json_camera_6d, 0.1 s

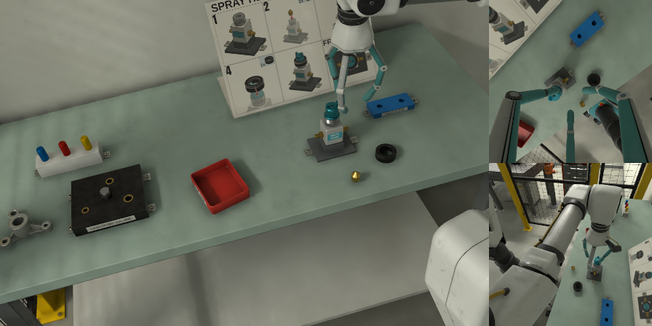R 233 -141 1137, 12 68 72, 56 56 -62, 55, tips 0 -34 199, 29 17 199, -30 17 199. Base. Camera 1769, -12 -68 -73
{"arm": {"position": [0.233, -0.141, 1.137], "rotation": [0.823, -0.474, 0.312, 0.555, 0.558, -0.617], "gripper": 0.055, "thumb": [0.000, -0.034, 0.199], "index": [0.029, 0.017, 0.199], "middle": [-0.030, 0.017, 0.199]}, "base": [0.000, 0.000, 0.000]}

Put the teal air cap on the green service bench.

{"arm": {"position": [0.199, -0.144, 1.154], "rotation": [0.823, -0.474, 0.312, 0.556, 0.561, -0.613], "gripper": 0.056, "thumb": [0.000, -0.034, 0.199], "index": [0.029, 0.018, 0.199], "middle": [-0.029, 0.017, 0.199]}, "base": [0.000, 0.000, 0.000]}
